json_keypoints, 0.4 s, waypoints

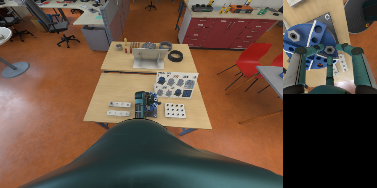R 443 -93 205, 0 0 -100, -50 86 0, 39, tips 0 -28 152, 24 14 152, -24 14 153. Camera 99 -7 963, 52 -5 -85, -9 -100 0
{"arm": {"points": [443.0, -92.8, 324.9, 457.8, -118.5, 205.0, 428.2, -67.9, 204.8], "thumb": [0.0, -27.9, 152.3], "index": [23.6, 13.6, 152.3], "middle": [-24.0, 13.9, 152.5]}}

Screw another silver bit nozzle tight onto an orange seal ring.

{"arm": {"points": [442.1, -93.3, 323.0, 464.6, -111.5, 202.9, 419.2, -74.2, 203.1], "thumb": [0.0, -27.4, 152.4], "index": [23.6, 13.8, 152.3], "middle": [-23.6, 13.8, 152.6]}}
